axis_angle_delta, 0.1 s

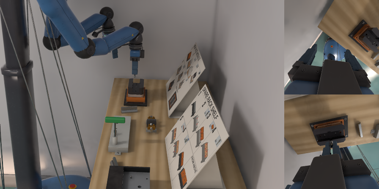R 434 156 1015, 0 -1 -100, 1 -100 1, 12. L 295 334 1051, 11 6 -99, 47 -88 0, 94. Base. Camera 499 -1695 1700, -1 92 -40, 100 3 4

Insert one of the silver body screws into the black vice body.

right position: 0.6 3.9 -1.3; rotation: 0.96 -0.28 0.08 0.3; gripper: 0.0
left position: 0.0 0.0 0.0
base: 0.0 0.0 0.0
